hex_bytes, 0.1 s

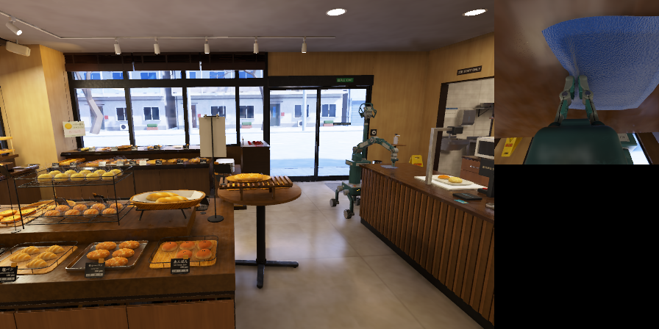R 1892 730 3394, 0 100 -1, -100 0 1, 5. Base. Camera 1606, 0 20 98, 100 2 0

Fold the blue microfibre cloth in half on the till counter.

80081B7808387FF801E75800800800
